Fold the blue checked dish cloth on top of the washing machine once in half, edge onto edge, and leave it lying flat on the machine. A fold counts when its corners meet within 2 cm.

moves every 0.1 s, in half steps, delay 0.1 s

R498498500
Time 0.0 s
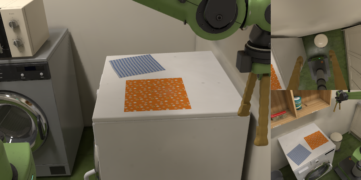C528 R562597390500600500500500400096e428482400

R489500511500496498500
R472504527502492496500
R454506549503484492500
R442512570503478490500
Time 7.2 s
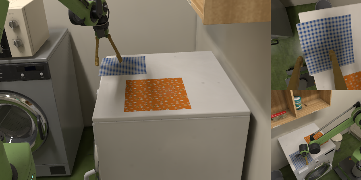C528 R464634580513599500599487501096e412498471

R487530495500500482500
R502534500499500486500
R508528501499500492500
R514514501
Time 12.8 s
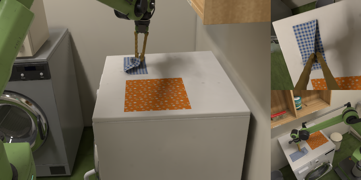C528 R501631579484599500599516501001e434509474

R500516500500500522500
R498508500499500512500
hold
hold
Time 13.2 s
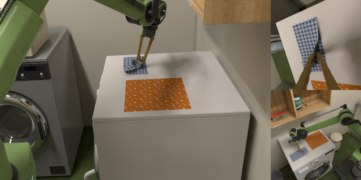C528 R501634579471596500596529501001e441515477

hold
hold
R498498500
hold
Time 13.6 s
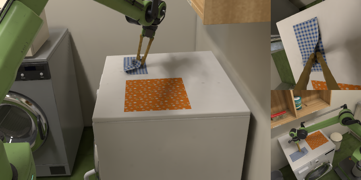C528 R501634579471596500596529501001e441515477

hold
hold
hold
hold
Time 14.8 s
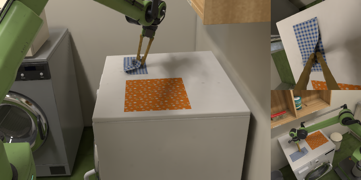C528 R501634579471596500596529501001e441515477

R490482499500500498500
R480462500500500496500
R462444500499500490500
R446436501501500486500
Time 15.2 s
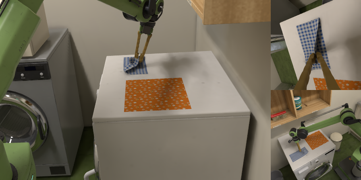C528 R498629579473596500596527501001e439513476

R432438499500500480500
R424450499500500476500
R420472502501500474500
R416490500501500470500
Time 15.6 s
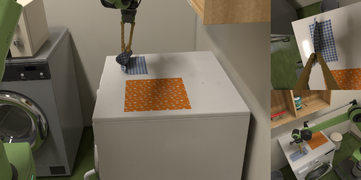C528 R484617579489599500599511501001e425501469

R416510500501500466500
R420530500499500464500
R432550501499500468500
R444560499499500474500
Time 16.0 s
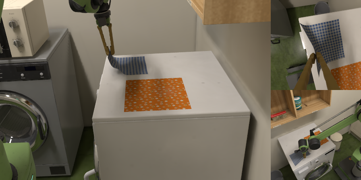C528 R466622579514599500599486501001e411494464

R462556500500500482500
R478544500499500490500
R492524499
R496506500500500500500
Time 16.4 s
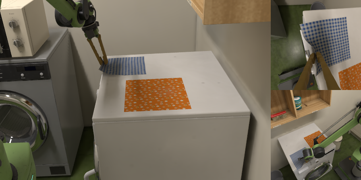C528 R460633579526597500597474501001e406495469

R496498500
hold
hold
hold
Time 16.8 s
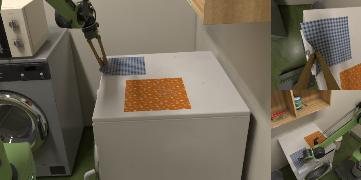C528 R459633579526597500597474501001e406496469

R504488500
R514478501500500504500
R528470499501500508500
R540470500499500508500
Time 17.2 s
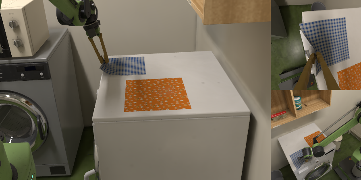C528 R462630579523597500597477501001e406495468

R548476499499500508500
R552486501501500506500
R556492501501500506500
R552494501501500506500
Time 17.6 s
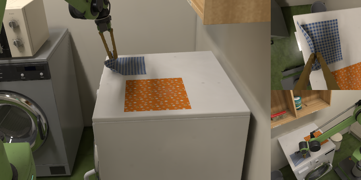C528 R473626579517598500598483501001e411496467

R542496500
R530496499500500502500
R514498501
hold
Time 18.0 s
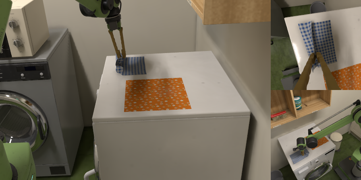C528 R481625579514599500599486501001e416497468

hold
hold
hold
hold
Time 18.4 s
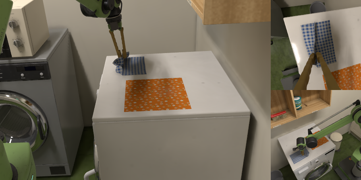C528 R482625579514599500599486501001e416498468

hold
hold
hold
hold
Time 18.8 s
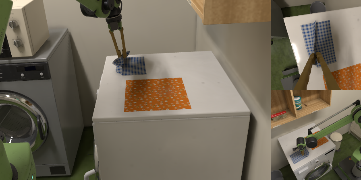C528 R482625579514599500599486501001e416498468

hold
hold
hold
R488488499500500504500
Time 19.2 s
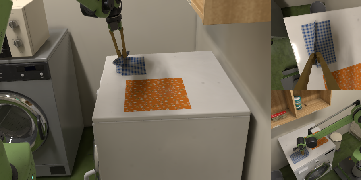C528 R482625579514599500599486501001e416498468

R474476499501500506500
R456474498501500506500
R440480500
R434498500500500496500
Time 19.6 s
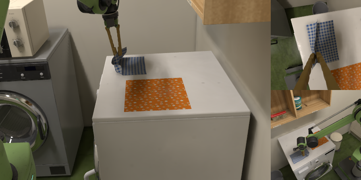C528 R475621579510599500599490501001e414496466

R434518500499500490500
R444538501499500490500
R456548500499500490500
R472546501
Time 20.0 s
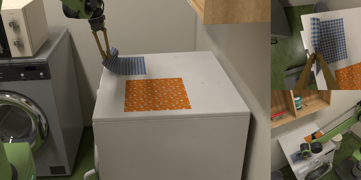C528 R462627579517599500599483501001e408494466

R484534500500500498500
R492518499
hold
hold
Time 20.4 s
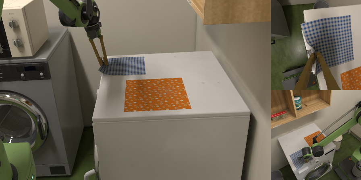C528 R459633579519598500598481501001e407496469

hold
hold
hold
hold
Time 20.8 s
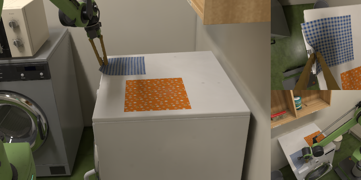C528 R459633579519598500598481501001e407496469

hold
R502492500500500504500
R508484501501500508500
R518476500499500512500
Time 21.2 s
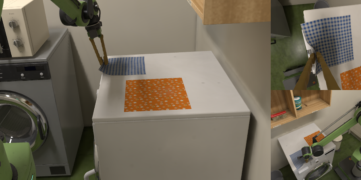C528 R460632579517599500599483501001e408496469

R526474501499500514500
R534476501501500514500
R534482499501500512500
R528488499501500508500
